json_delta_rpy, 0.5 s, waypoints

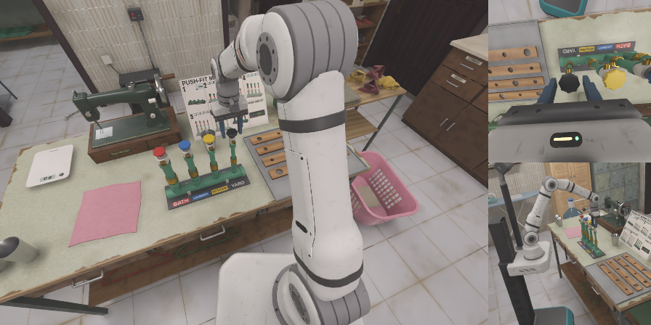R 547 202 285, -8 -3 -100, -37 93 0, 51. Camera -1 151 805, 62 1 -78, 1 -100 0

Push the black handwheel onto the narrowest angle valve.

{"arm": {"position": {"x": -3.0, "y": -0.9, "z": 28.3}, "rotation": {"roll": 0.0, "pitch": 0.1, "yaw": -0.1}, "grip": 0.50}}
